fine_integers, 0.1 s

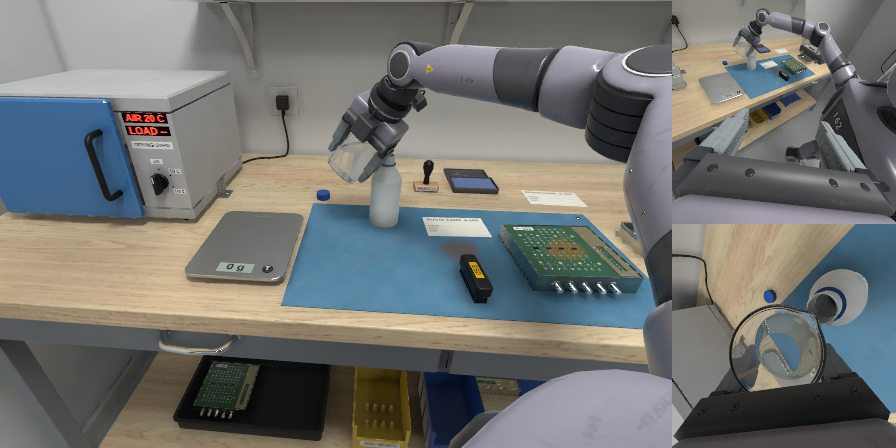R 606 -493 143, 55 8 -83, -81 -20 -56, 73. L 343 105 351, -1 -89 -45, -100 0 4, 94. Camera 128 -58 383, 66 -55 -51, -64 -77 0
60620,-49341,14320,-20797,16559,-5602,7259,34311,10528,35079,15562,-15195,9187,9400

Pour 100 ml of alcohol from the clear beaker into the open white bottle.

60622,-49196,14782,-20066,16281,-5398,6265,34304,10559,35093,15563,-15194,9188,9400
